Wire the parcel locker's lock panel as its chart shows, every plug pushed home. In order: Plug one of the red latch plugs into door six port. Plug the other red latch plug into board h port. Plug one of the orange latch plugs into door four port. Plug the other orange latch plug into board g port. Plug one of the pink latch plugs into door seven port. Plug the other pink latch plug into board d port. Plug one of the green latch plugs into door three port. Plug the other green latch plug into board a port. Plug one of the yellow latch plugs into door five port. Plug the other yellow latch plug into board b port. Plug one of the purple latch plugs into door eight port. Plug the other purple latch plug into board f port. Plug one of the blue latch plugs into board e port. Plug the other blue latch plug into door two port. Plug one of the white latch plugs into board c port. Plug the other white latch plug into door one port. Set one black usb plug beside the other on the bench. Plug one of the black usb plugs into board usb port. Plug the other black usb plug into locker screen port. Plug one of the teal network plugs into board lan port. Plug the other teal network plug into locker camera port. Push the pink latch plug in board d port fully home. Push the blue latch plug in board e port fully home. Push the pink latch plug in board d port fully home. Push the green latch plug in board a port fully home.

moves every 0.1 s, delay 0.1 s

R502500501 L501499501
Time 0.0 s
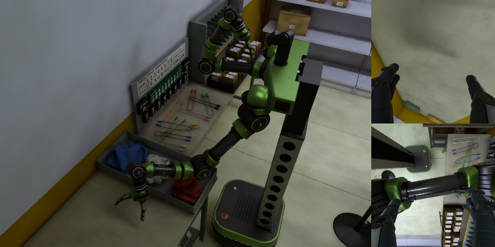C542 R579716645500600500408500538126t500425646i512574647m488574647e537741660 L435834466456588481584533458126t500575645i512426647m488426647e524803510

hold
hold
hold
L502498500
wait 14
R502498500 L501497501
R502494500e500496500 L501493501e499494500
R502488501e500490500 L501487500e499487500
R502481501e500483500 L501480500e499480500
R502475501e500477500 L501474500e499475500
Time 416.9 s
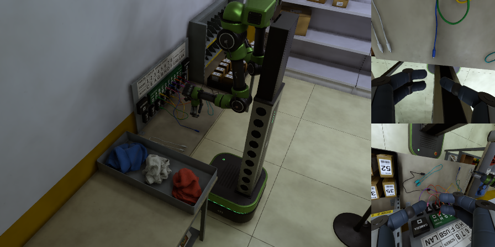C542 R577778752469588464479457412022t500480630i512518631m488519630e619763686 L524832647513598488549504587022t500520629i512481631m488481631e580762593

L499509496
L499519497
L500533498
L500544499
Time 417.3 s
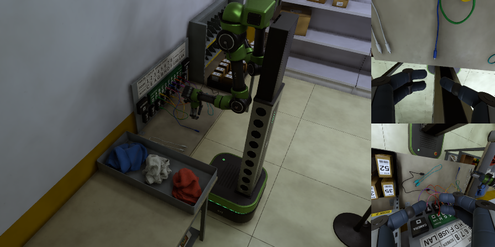C542 R576778751469588465479457412022t500480630i512518631m488519630e619763686 L524837646514598489549503587022t500520629i512481631m488481631e579762593

L500551499
L501552498
L501545498
L501536499
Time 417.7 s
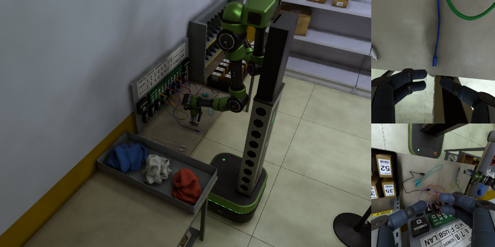C542 R576778751469588465479457412022t500480630i512518631m488519630e619763686 L524854646514598488549503587022t500520629i512481631m488481631e575763596

L500522499
hold
hold
L501501500
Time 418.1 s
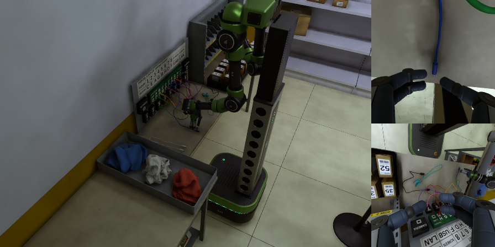C542 R576778751469588465479457412022t500480630i512518631m488519630e619763686 L523859645514598488549503587022t500520629i512481631m488481631e573764597

hold
hold
L501508500
L501516500
L501521500500499500500
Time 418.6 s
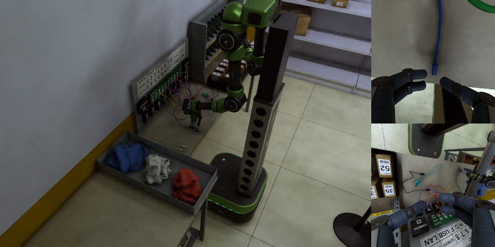C542 R576778751469588465479457412022t500480630i512518631m488519630e619763686 L524861646514598488549503587022t500520629i512481631m488481631e572764598

L501522500
L501520500
L501517500
L501512500
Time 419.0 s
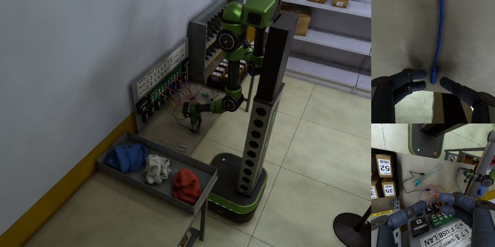C542 R576778751469588465479457412022t500480630i512518631m488519630e619763686 L524868646514598488548504588022t500520629i512481631m488481631e569764600

L501508500
L501506499t500497501i500504500m500504500
L501506499500500500500m500505500
L500505498t500497502m500505500
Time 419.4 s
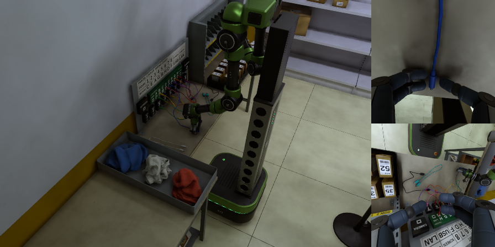C542 R577778751468588465479457412022t500480630i512518631m488519630e619763686 L524869646513599489548503588017t500517628i512484629m488483631e568764600

Lt500497502i500504501m500505500
L500505497m500505500
Lt500497502i500504501m500505500
Lm500505500
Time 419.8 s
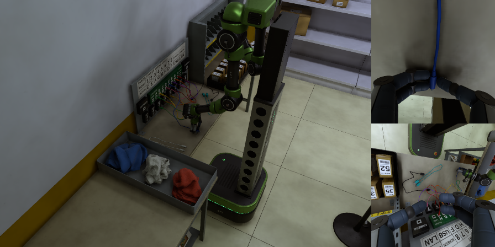C542 R577778751469588465479457412022t500480630i512518631m488519630e619763686 L524869646514599490548503588010t500514628i512487629m488488631e568764600

Lt500502502i500504502m500501500
Lt500500501i500500501m500502498
Lt500495497i500503498m500505496
Lt500490495i500506497m500509495
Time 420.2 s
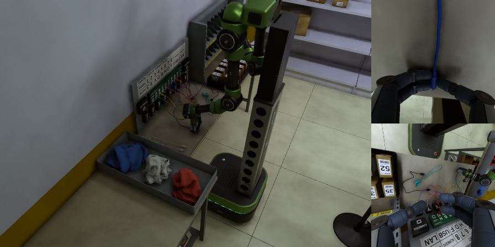C542 R577778751469588465479457412022t500480630i512518631m488519630e619763686 L524869646513599490548503588007t500514627i512489629m488490630e568764600

Lt500490494
Lt500492496
L501502499
L500500500
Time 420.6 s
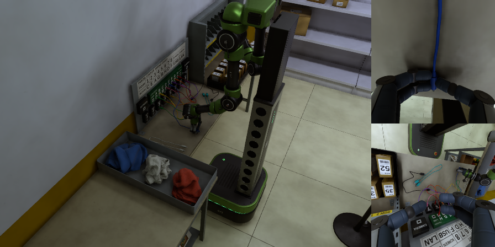C542 R576778751469588465479457412022t500480630i512518631m488519630e619763686 L524870646513599489548503588005t500512626i512489628m488491630e568764600

L500498500i500506498
L500497500
L500494499
L500491499t500495498i500505498m500506497
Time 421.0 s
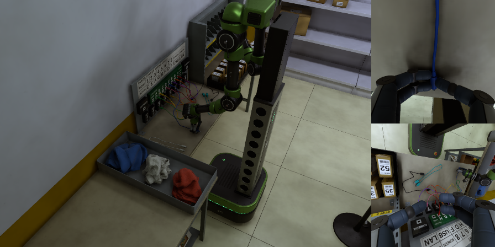C542 R576778751469588465479457412022t500480630i512518631m488519630e619763686 L523869646514598489548503588004t500511626i512489629m488491630e568764600

Lm500505497
hold
L501498500t500495498i500506497m500506497
hold
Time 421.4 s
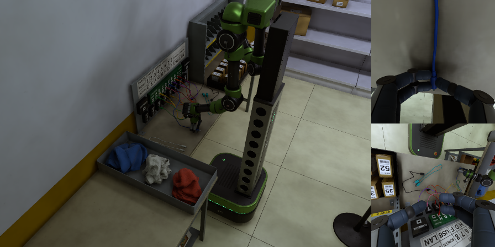C542 R576778751469588465479457412022t500480630i512518631m488519630e619763686 L524867646514598489548503588005t500512627i512489630m488491630e569764600

hold
hold
L500490499
L499480499
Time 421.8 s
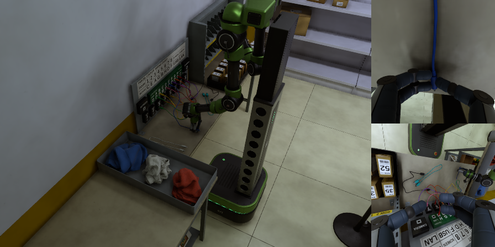C542 R576778751469588465479457412022t500480630i512518631m488519630e619763686 L524866646514598489548503588004t500512627i512490629m488492630e570764599

L497471498501504504500
L494466496502508509500
L488466494504516517500
L483469492504523523500
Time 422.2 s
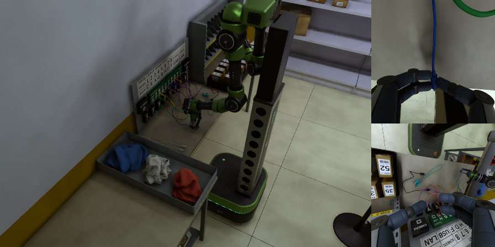C542 R576778751469588465479457412022t500480630i512518631m488519630e619763686 L521856645504599490554506584004t500512627i512490629m488492630e576763595

L478474490503529526500
L475479490502532527500
L473482491500534527500
L473485492498536526500t500494498
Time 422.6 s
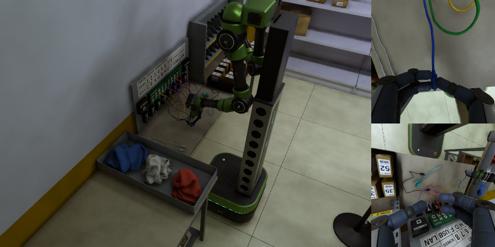C542 R576778751469588465479457412022t500480630i512518631m488519630e619763686 L513849642472596498576523561004t500512627i512490629m488492630e583761591

L473488494496537524500
L472490496495538523500
L473492498494538521500
L473493500492539519500
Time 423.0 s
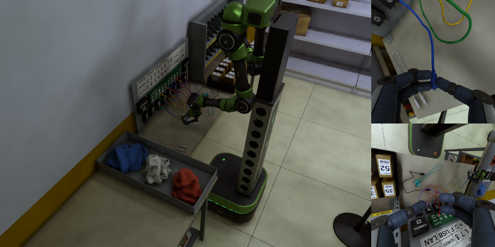C542 R576778751469588465479457412022t500480630i512518631m488519630e619763686 L503845641450586511585547525004t500512628i512489630m488491631e586760590

L473495503491539518500
L473496505489539517500
L473497506488540515500
L473498508487540514500
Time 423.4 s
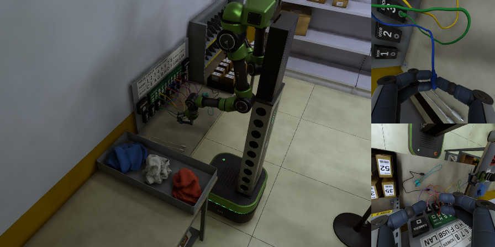C542 R576778751469588465479457412022t500480630i512518631m488519630e619763686 L492843643442576529573564476004t500512628i512489630m488491631e584761592

L474499509487540512500
L474500510486540511500t500494497i500507496
L474500510485540509500t500493495i500508495m500507496
L474500511483540508500t500492495m500508496
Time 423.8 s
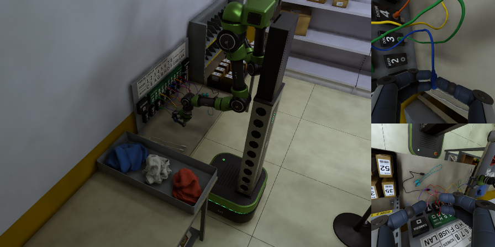C542 R576778751469588465479457412022t500480630i512518631m488519630e619763686 L484843647449575542545565438004t500511627i512489630m488491631e578763596

L474500512482540507500t500491495i500509495
L474501513482540506500
L475502515481539504500i500510494m500509495
L475503516480539503500
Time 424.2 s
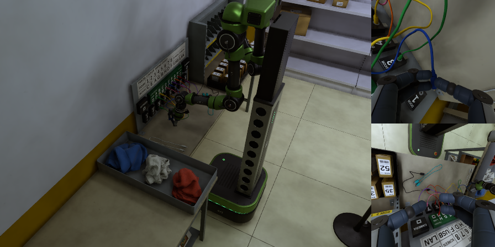C542 R576778751469588465479457412022t500480630i512518631m488519630e619763686 L476844651463581546511553416003t500511627i512489630m488492631e568764601

L475503519480539502500
L475504520479538500500
L475506522478537498500
L475507523478536497500
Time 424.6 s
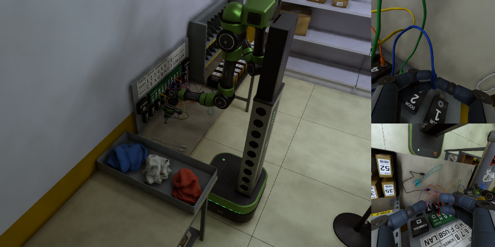C542 R576778751469588465479457412022t500480630i512518631m488519630e619763686 L468846657481590538472532410003t500511627i512489630m488492631e554765609

L474508523480531495500
L474509522483525494500
L475510519488516496500
L478509516
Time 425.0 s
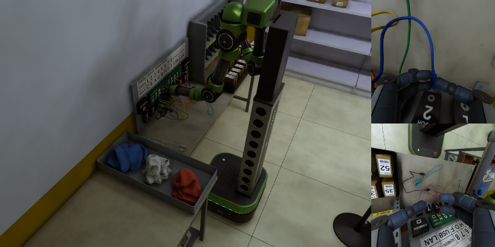C542 R576778751469588465479457412022t500480630i512518631m488519630e619763686 L460849664496597523446517417003t500511627i512490630m488492631e538762620

L486506510
L493503505
Lt500496499i500508495m500506496
hold
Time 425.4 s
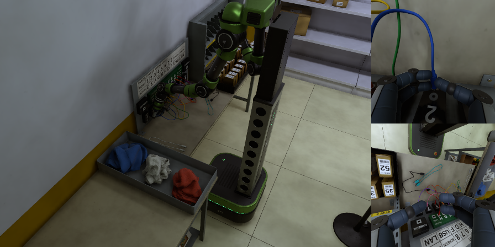C542 R576778751469588465479457412022t500480630i512518631m488519630e619763686 L456851667497598520444515419003t500511627i512490630m488492631e533759624

hold
Lt500495498i500507495
hold
hold
hold
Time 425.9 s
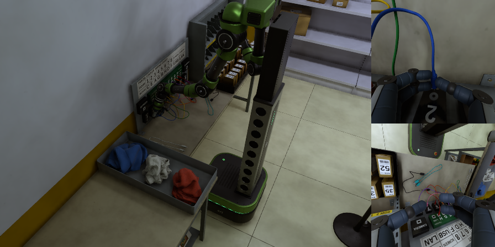C542 R576778751469588465479457412022t500480630i512518631m488519630e619763686 L456851667497598520444515418004t500511628i512490630m488492631e532759624

L498497500500503500500
L496496502500505500500
L494497503
L494498503500503500500
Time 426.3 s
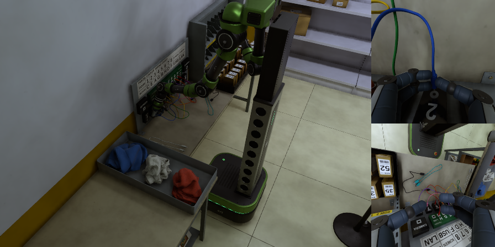C542 R576778751469588465479457412022t500480630i512518631m488519630e619763686 L455851668498598521441515421004t500511628i512490630m488492631e532759625

L495499502
L495499502
L495499502
L494499503
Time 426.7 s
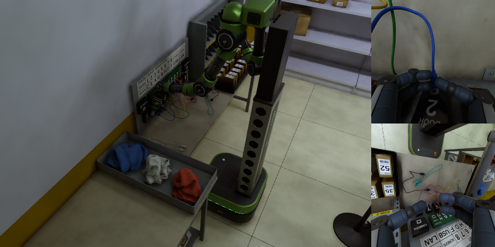C542 R576778751469588465479457412022t500480630i512518631m488519630e619763686 L453850669498598521440515421004t500511628i512490630m488492631e530758626

L493499503
L492499504t500494497i500508495
L491499505t500493496i500509494m500507495
L490498506t500492496m500508495
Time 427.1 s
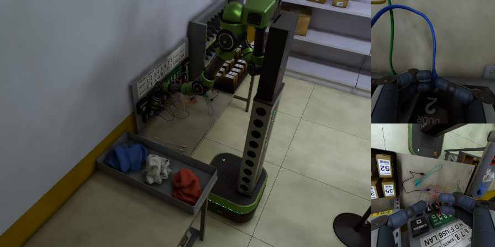C542 R577778751469588465479457412022t500480630i512518631m488519630e619763686 L451850669498598520440515421003t500511628i512490629m488492631e527757628

L492499505500500500500t500491495i500509494m500509495
L494499504t500492496i500503500m500510495
L496499503m500512494
L498499503
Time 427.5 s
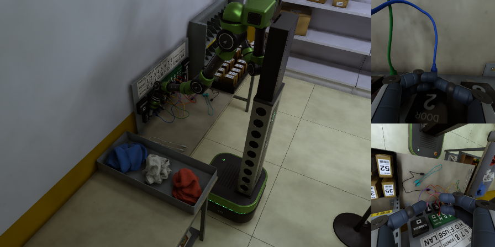C542 R577778751469588465479457412022t500480630i512518631m488519630e619763686 L450850670498598520440515421000t500510627i512498626m488490631e525756629

L501499501i500501501
L505499499
hold
L503500500t500491496m500513493
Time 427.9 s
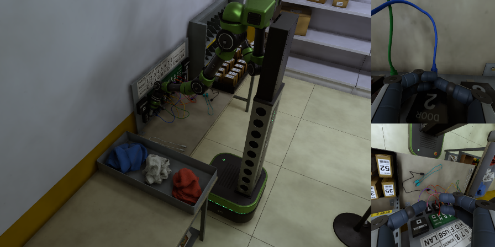C542 R576778751469588465479457412022t500480630i512518631m488519630e619763686 L450850670498598520440515421000t500510628i512498626m488491632e527757628

hold
hold
L502500500
hold
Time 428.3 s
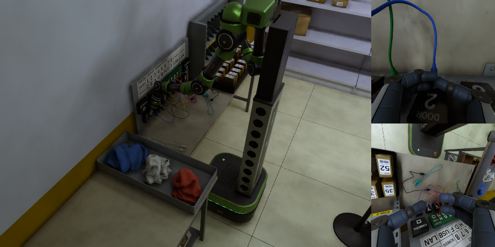C542 R576778751469588465479457412022t500480630i512518631m488519630e619763686 L450850670498598520440515421000t500510628i512498627m488491633e527757628

hold
Lt500495497m500507496
Lt500501500m500501500
Lt500502500i500498500m500498500
Lt500503500i500497500m500497500
Lt500504500i500495500m500495500
Lt500509500i500489501m500490499
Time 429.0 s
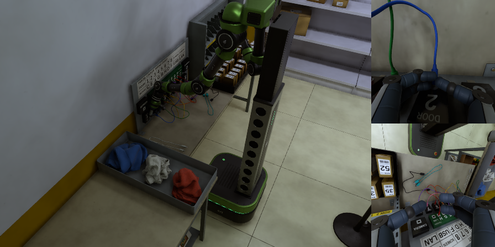C542 R576778751469588465479457412022t500480630i512518631m488519630e619763686 L451850670498598520440515421003t500513628i512496627m488489632e527757628

Lt500510501i500487503
Lt500506501i500489503m500494499
Lt500502501i500493503
hold
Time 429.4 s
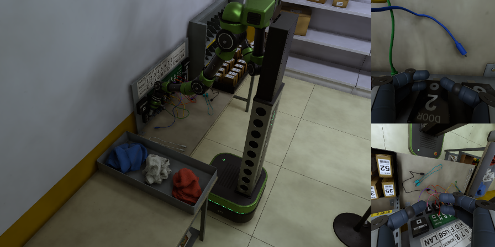C542 R576778751469588465479457412022t500480630i512518631m488519630e619763686 L451850670498598520440515421022t500521629i512483630m488481631e527757628

L502500499500497500500t500499500i500498501m500500499
L505503497500492500500
L507504496500489500500i500499500
L507505496500488500500
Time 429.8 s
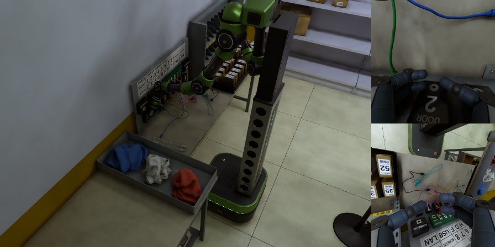C542 R576778751469588465479457412022t500480630i512518631m488519630e619763686 L452851669497598520447515417022t500520629i512482630m488481630e527757628

L506503497500491500500
hold
hold
L501500499
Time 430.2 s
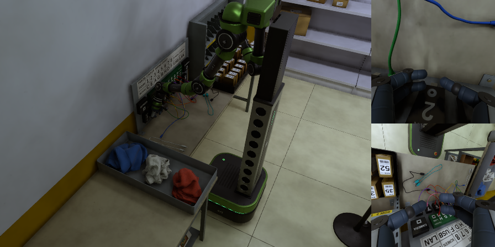C542 R576778751469588465479457412022t500480630i512518631m488519630e619763686 L453852669495598520452515414022t500520629i512481630m488481630e528757628

hold
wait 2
L501498499
L504490496
L509480491501498500500
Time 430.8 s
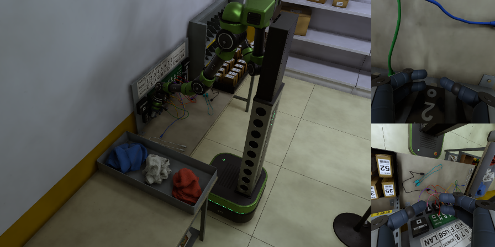C542 R576778751469588465479457412022t500480630i512518631m488519630e619763686 L453852668495598520452515414022t500520629i512481630m488481630e528757627

L519472482504491502500
L528470472508482505500
L529476460510469505500
L526483451511458504500
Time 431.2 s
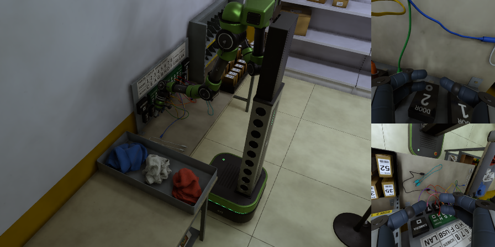C542 R576778751469588465479457412022t500480630i512518631m488519630e619763686 L460843661488596525467520408022t500520629i512481630m488481630e542763617

L519490448509450501500
L514495448507446499500
L511498449504445498500
L510499450502445497500
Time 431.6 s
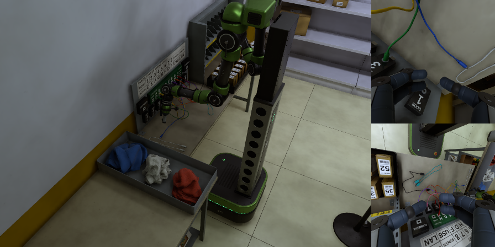C542 R576778751469588465479457412022t500480630i512518631m488519630e619763686 L465840644473594522523529407022t500520629i512481630m488481630e551765610

L510501449499446495500
L509502450496447494500
L508508453493452491500
L506514459491459488500
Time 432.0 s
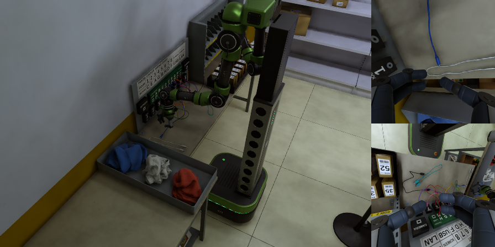C542 R576778751469588465479457412022t500480630i512518631m488519630e619763686 L468841628471596502573524436022t500520629i512481630m488481630e550765609

L503519473490470485500
L501520485491481485500
L501514494494490489500
L501507498
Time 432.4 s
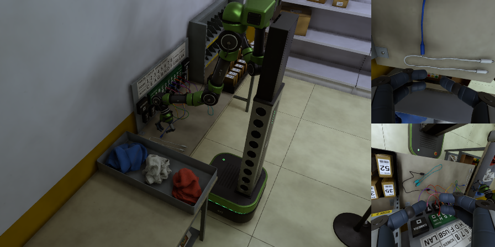C542 R576778751469588465479457412022t500480630i512518631m488519630e619763686 L468848620488598486590505457022t500520629i512481630m488481630e537762612

hold
hold
hold
hold
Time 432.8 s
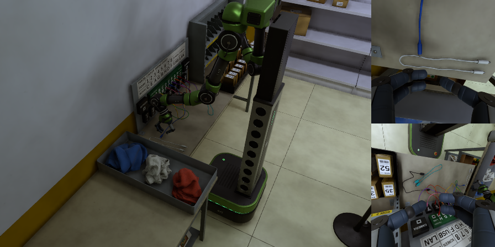C542 R576778751469588465479457412022t500480630i512518631m488519630e619763686 L469848620490598486591503458022t500520629i512481630m488481630e536762613

B504497500
B513490500
B523483501
B527480501
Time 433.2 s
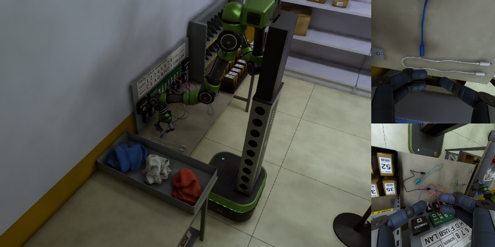C542 R574777755468588465479458412022t500480630i512518631m488519630e616763692 L466848625490598486591504458022t500520629i512481630m488481630e533762619

B522484500
hold
hold
L506498491501500500500
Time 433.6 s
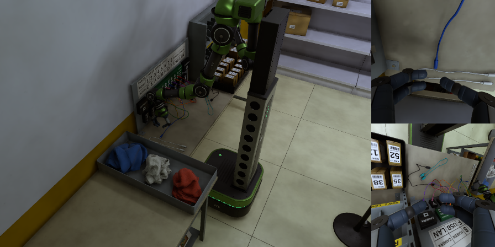C542 R569779766469588464479457412022t500480630i512518631m488519630e613763698 L462849634490598485591503458022t500520629i512481630m488481630e530762625

L504499492
hold
hold
hold
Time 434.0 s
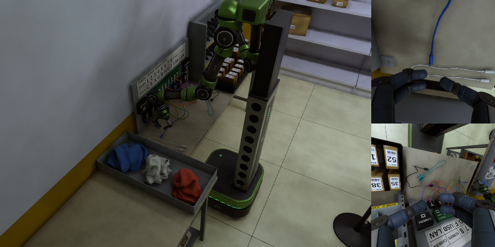C542 R571777762469588465479458412022t500480630i512518631m488519630e613763698 L464848631490598486591503458022t500520629i512481630m488481630e530762624

hold
hold
hold
hold
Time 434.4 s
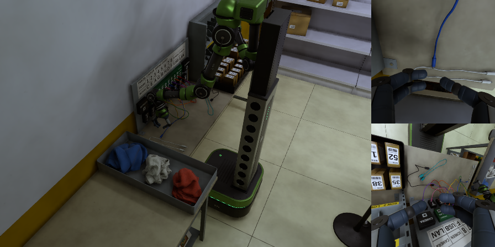C542 R570778763469588465479457412022t500480630i512518631m488519630e613763698 L463848632490598485591503458022t500520629i512481630m488481630e530762625

hold
hold
L500501501
L500506501
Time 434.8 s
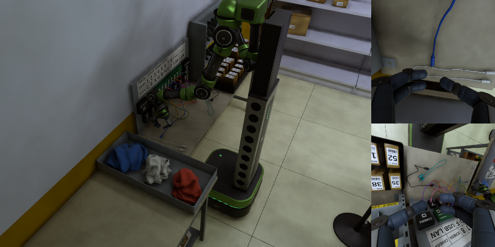C542 R570778763469588465479457412022t500480630i512518631m488519630e613763698 L463849632490598485591503458022t500520629i512481630m488481630e530762625

L499512500
L498518499
L498523499500500501500
L498523500
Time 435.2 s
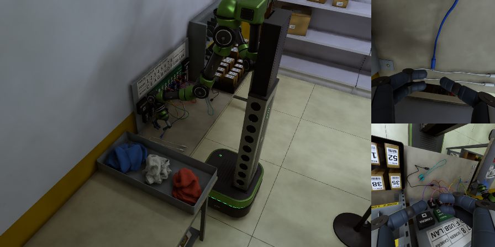C542 R571778763469588465479457412022t500480630i512518631m488519630e613763698 L462854632490598485591503458022t500520629i512481630m488481630e526761626

L500520500
L500512500
L501506500
hold
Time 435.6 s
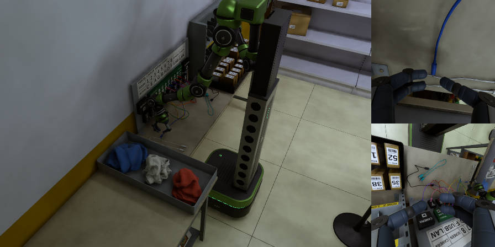C542 R570778763469588465479457412022t500480630i512518631m488519630e613763698 L462859632490598485591503458022t500520629i512481630m488481630e523760627

hold
hold
hold
L501508499
L502516499501500500500
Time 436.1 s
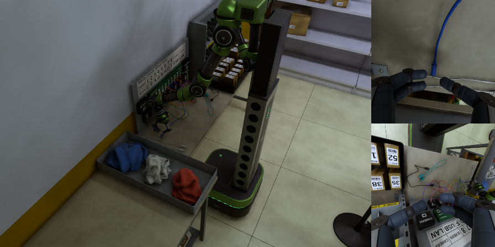C542 R571778763469588465479457412022t500480630i512518631m488519630e613763698 L462859632490598485591503458022t500520629i512481630m488481630e523759627

L503521499
L503522499
L501519499
L501516499
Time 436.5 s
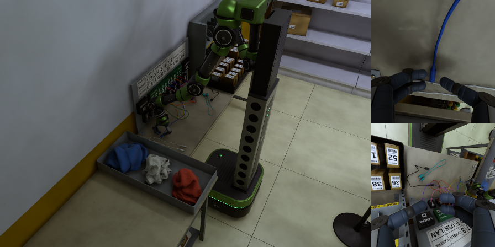C542 R570778763469588465479457412022t500480630i512518631m488519630e613763698 L463867632490598486591503458022t500520629i512481630m488481630e517757628

L501511500
L501507500
L501506500t500497501i500504500m500504500
Li500504501m500505500
